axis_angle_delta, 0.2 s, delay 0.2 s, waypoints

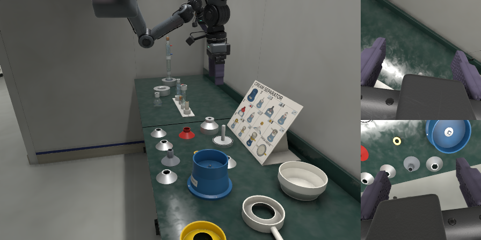R 329 -445 410, 5 3 -100, -12 -99 -4, 94. L 573 334 501, 61 25 -75, 40 -92 2, 94. Base. Camera 18 -1290 642, 19 89 -41, 98 -21 -2

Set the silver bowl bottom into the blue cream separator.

right position: 1.8 -0.7 -6.4; rotation: 0.29 -0.25 -0.92 5.4
left position: 0.0 0.0 0.1; rotation: 0.24 -0.36 -0.90 0.4
base: 0.0 0.0 0.0
